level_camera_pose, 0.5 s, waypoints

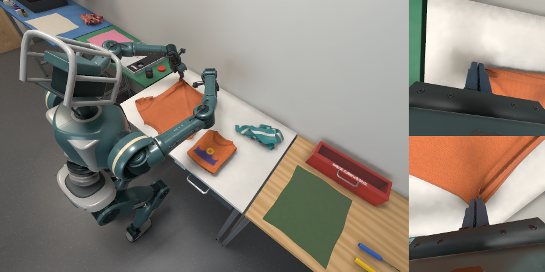R 120 838 916, 15 97 20, -25 -16 95, 2. L -68 827 1104, 26 93 26, 72 -1 -69, 2. Base. Camera 1690, 7 80 60, 100 -9 0
R530710479515597520475484595002 L483707526526593526572499431002 B500500500

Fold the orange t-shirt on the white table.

R532706480517596524507474596001 L483705526526593527572499431001
